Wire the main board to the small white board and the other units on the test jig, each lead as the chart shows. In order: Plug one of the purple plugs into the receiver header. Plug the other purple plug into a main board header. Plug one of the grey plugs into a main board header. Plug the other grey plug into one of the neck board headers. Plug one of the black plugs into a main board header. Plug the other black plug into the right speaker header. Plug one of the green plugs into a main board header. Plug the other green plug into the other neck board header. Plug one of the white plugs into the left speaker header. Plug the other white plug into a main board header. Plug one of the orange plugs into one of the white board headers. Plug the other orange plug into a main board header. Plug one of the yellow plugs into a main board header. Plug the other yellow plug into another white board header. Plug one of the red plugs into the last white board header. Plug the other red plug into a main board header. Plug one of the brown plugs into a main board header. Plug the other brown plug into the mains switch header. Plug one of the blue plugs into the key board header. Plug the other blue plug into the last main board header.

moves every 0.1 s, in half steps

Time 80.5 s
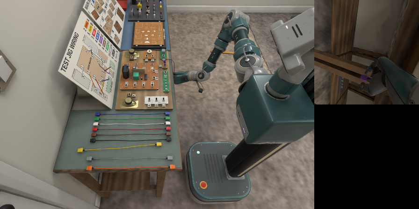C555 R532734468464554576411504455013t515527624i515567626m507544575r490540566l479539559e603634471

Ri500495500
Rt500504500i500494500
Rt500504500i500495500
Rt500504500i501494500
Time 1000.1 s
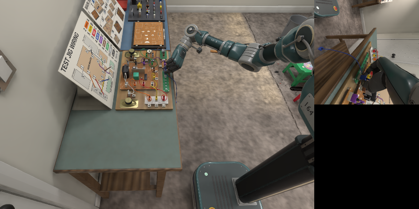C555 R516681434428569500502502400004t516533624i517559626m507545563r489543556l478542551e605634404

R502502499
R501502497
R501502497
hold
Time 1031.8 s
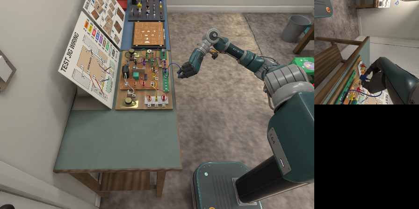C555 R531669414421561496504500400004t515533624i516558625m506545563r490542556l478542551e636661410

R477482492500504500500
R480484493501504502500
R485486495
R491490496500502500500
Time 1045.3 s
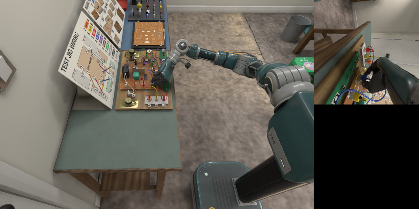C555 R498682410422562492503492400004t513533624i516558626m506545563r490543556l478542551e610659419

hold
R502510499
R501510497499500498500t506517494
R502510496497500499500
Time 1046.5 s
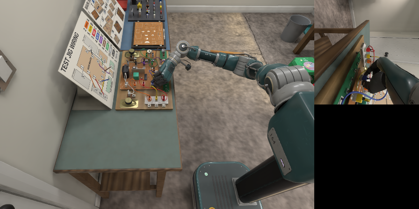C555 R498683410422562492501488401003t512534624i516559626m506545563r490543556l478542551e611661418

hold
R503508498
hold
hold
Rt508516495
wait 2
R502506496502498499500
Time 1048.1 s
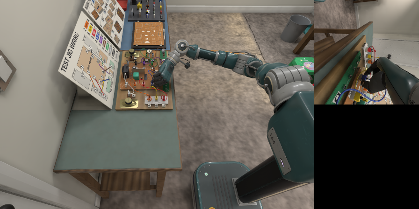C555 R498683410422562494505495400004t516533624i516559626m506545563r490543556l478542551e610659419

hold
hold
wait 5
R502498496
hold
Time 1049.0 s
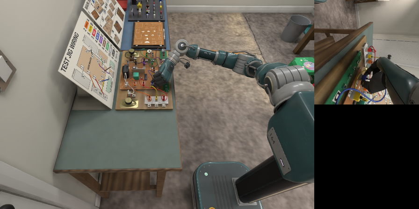C555 R498683410422562493505496400004t516533624i516558626m506545563r490543556l478542551e610659419

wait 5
Rt503517494
hold
hold
Rt502508498i502491497
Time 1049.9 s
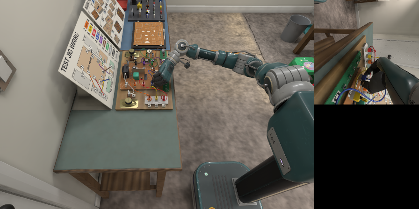C555 R498683410422562493505496400004t516533624i516558626m506545563r490543556l478542551e610659419

Rt501500500i500499500
Rt500499500i499501500
R502498499t500499500i499502500
Rt501499500i500502500
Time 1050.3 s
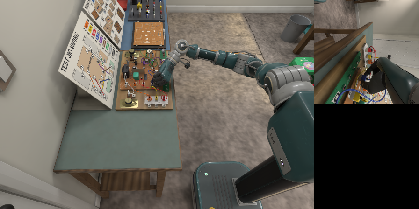C555 R498683410422562493505496400007t515531624i515560626m506545563r490543556l478542551e610659419

Rt501498500i500503500
Rt501497500
Rt500499500i500503500m500500502r500499502l500499501
Rt499500500m500498507r500499504l501497503
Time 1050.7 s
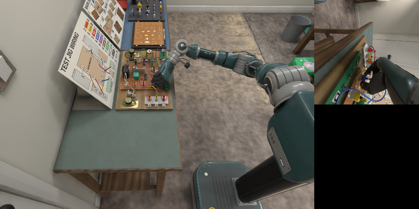C555 R498683410422562493505496400011t516528624i516563626m506545563r490542557l478541551e610659419

Rm500499504l501498505
Rm500499506r500499506
Rm500500505l500500502
Ri499500499m500500505r500499505l500500502
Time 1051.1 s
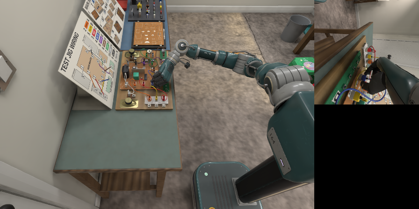C555 R498683410422562493505496400010t515529624i516565626m506544571r490541563l479539556e610659419

Rr500500502
Rm500500502r500500502l500500502
R503496498
R506492499l500500502
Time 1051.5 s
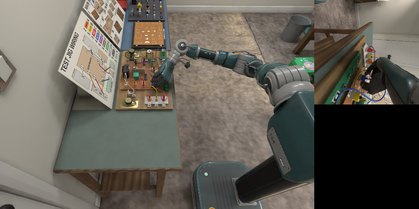C555 R498682410422562493505496400010t515529624i515565625m507544574r490540566l478539558e610659419

R509490499
R511488498
R510488497
R510490497l501500500
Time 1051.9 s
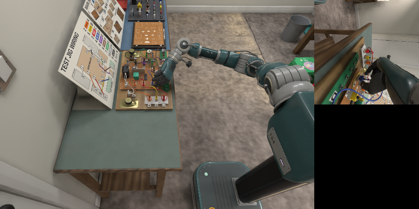C555 R500680410422562493505496400010t515529624i515565625m507544574r490540566l478539559e612658420

R511490498
R510490497
R508492498
R509492499
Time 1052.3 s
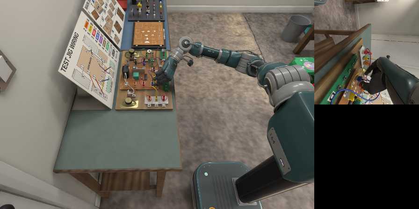C555 R502679410422562493505496400010t515529624i515565625m507544574r490540566l479539559e613658420

R511492498
R510492497
R510490497
R511492498
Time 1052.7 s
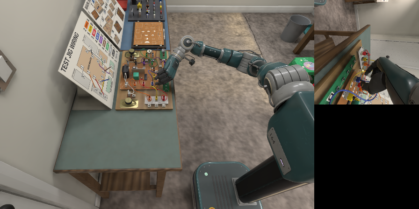C555 R503677410422562493505496400010t515529624i515565625m507544574r490540566l479539559e615657420

R511492498
R509492499
R510492497
R510492497
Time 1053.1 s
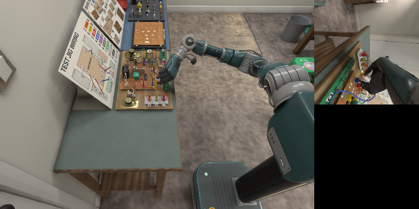C555 R505676410422562493505496400010t515529624i515565625m507544574r490540566l479539559e616657419

R511492498
R511492498
R510494497
R511494498
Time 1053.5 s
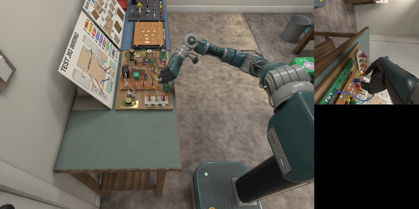C555 R507674410422562493505496400010t515529624i515565625m507544574r490540566l479539559e618657419

R512494497
R512494497
R512494497
R512494497
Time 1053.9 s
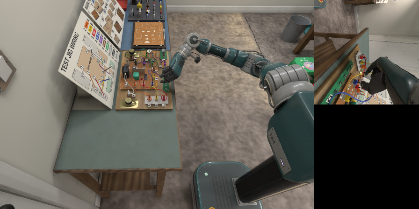C555 R510673410422562493505496400010t515529624i515565625m507544574r490540566l479539559e620658419

R512494497
R511494498
R511494498502500499500
R512494497
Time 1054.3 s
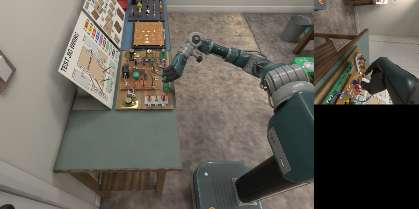C555 R512672410422562494505496400010t515529624i515565625m507544574r490540566l479539559e622658418

R512494497
R511494498
R511492498
R511492498
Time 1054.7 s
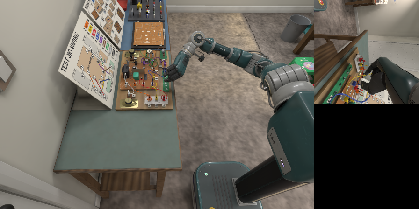C555 R514671410422562494505496400010t515529624i515565625m507544574r490540566l479539559e624658418

R511494498t500499500
R511494498
R511492498
R511492498502502499500
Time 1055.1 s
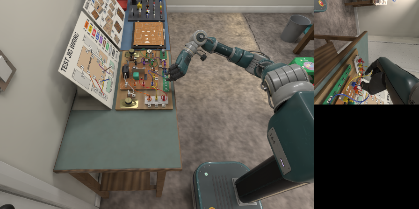C555 R517669410422562494505496400011t515528624i515565625m507544574r490540566l479539559e625658417

R511494498
R511494498
R509494499
R509492499i500501500
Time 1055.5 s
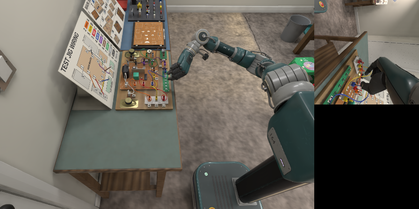C555 R518668410422563495504497400011t515528624i515565625m507544574r490540566l479539559e627658416

R511492498
R512492497
R511492496502500499500
R510492497
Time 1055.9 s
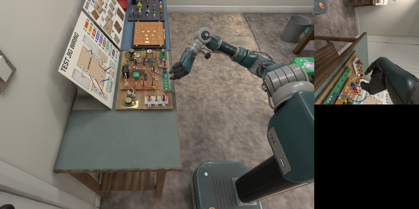C555 R521667410423563495504498400012t515528624i515566625m507544574r490540566l479539559e628658416

R511492498
R511492498
R511492498502502499500
R511492498
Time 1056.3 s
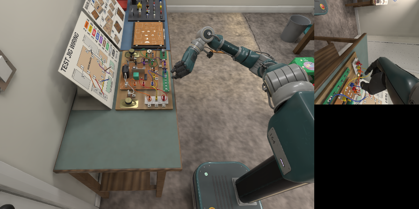C555 R523665410423563497503498400012t515528624i515566625m507544574r490540566l479539559e630658415

R510494497
R510494497
R510492497
R508492498502500499500
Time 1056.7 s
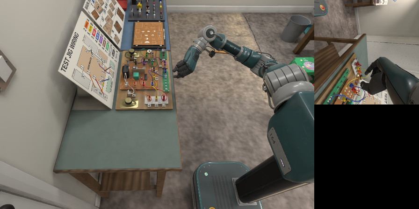C555 R525664410423564497503498400012t515528624i515566625m507544574r490540566l479539559e631658415

R508494498
R508494498t500498500i500502500
R510492497t500493500i500507500
R511492498500502500500
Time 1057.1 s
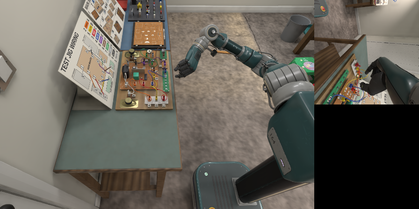C555 R527662410423564497503499400018t515524625i515570625m507544574r490540566l479539559e632658414

R509492499
R509492499502500499500
R509494499
R511494498
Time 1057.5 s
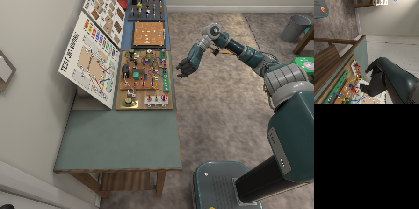C555 R529661410423564498502500400022t515521624i515572625m507544574r490540566l479539559e634657414

R511492498t500499500i500501500
R509492499t500493500i500507500
R508492498t500492500i500508500
R508492498502502499500t500493500
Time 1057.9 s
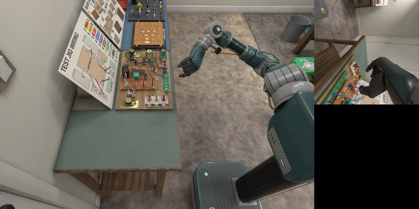C555 R531659410423564498502500400032t515515624i515579625m507544574r490540566l479539559e635658413

R509492499
R509494499
R507494500
R507492500
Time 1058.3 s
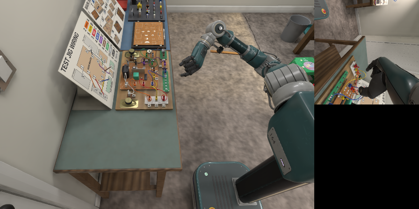C555 R533658411424564499501500400034t515513624i515581625m507544574r490540566l479539559e636657413

R509490499499500498500t500494500i500506500
R508492498t500491500i500509500
R507492500t500493500
R507492500502500499500
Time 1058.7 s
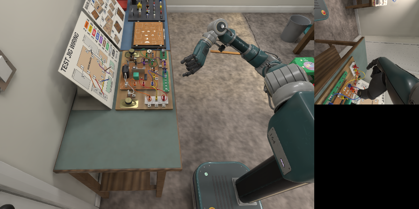C555 R535656411424565499501500400046t515505625i515589625m507544574r490540566l479539559e636657413

R509492499
R509492499
R507490500t500499500
R507492500t500494500i500506500
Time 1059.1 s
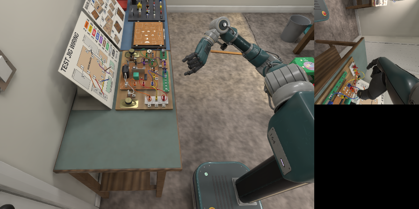C555 R536654412424565499501500400048t515504624i515590625m507544574r490540566l479539559e637657413

R509492499t500492500i500509500
R510492501t500493500i500507500
R508492502499500498500
R507492500
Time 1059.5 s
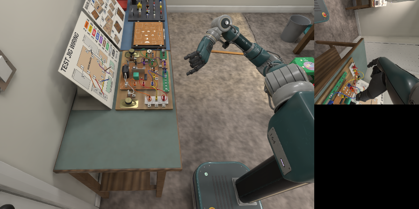C555 R538653412425566499501500400060t515496624i515598625m507544574r490540566l479539559e638656413

R509492499
R510492501t500499500i500501500
R508492502t500494499i500506499
R507492500t500493499i500507499
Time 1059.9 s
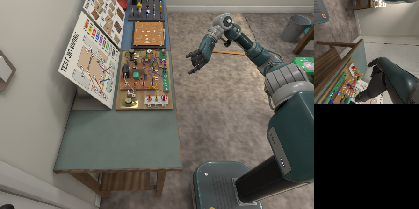C555 R540651413425566499501500400066t515492624i515602625m507544574r490540566l479539559e638656413

R507490500t500494499i500505499
R509490499502500499500
R509492499
R506492499
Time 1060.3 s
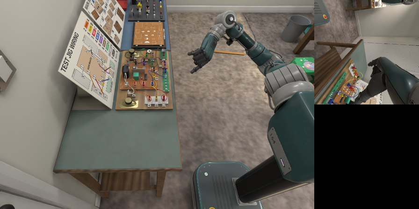C555 R542649413425566499501500400072t515487623i515605624m507544574r490540566l479539559e639656413

R506492499
R507492500499500498500
R507492500
R507492500
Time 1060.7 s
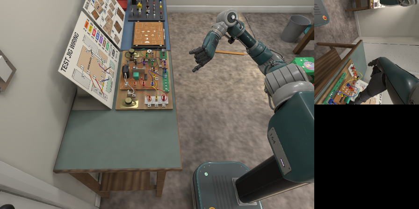C555 R544648414426567499501500400072t515488623i515605624m507544574r490540566l479539559e639655413

R507492500
R507492500
R507492500
R509492499
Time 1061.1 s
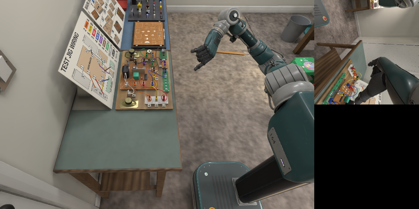C555 R545646414426567499501500400072t515488623i515605624m507544574r490540566l479539559e639655413

R507494500
R502496499502500499500
hold
hold
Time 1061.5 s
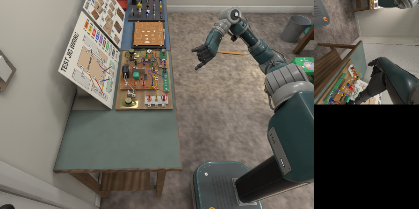C555 R546646414426567499501500400072t515488623i515605624m507544574r490540566l479539559e640655413

hold
hold
hold
hold
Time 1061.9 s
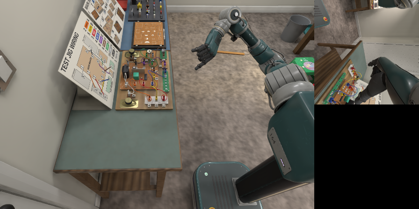C555 R546646414426567499501500400072t515488623i515605624m507544574r490540566l479539559e640655413

hold
hold
hold
hold
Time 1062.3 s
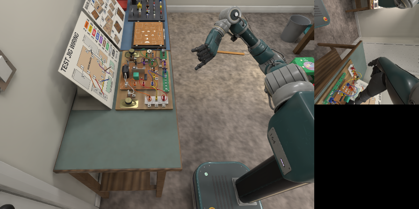C555 R546646414426567499501500400072t515488623i515605624m507544574r490540566l479539559e640655413

done
